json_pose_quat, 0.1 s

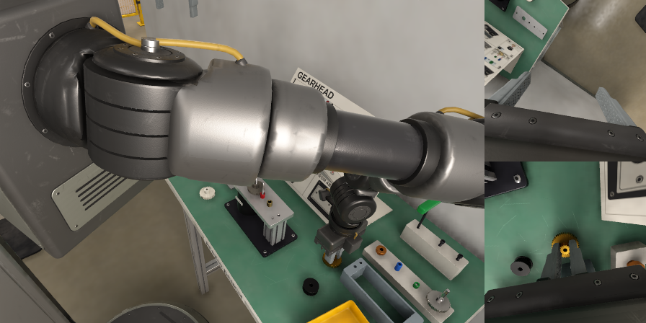R 386 -418 846, 0 0 -100, 91 -41 0, 14. L 583 188 1256, 0 0 -100, 0 100 0, 110. Base. Camera -92 -473 1554, 61 41 -68, 55 -83 0
{"right": {"position": [0.386, -0.418, 0.846], "rotation": [0.002, 0.839, 0.544, 0.000], "gripper": 0.014}, "left": {"position": [0.583, 0.188, 1.256], "rotation": [0.000, 0.000, -1.000, 0.000], "gripper": 0.110}, "base": [0.000, 0.000, 0.000]}

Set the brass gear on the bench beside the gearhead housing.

{"right": {"position": [0.386, -0.417, 0.843], "gripper": 0.000}, "left": {"position": [0.582, 0.188, 1.256]}}
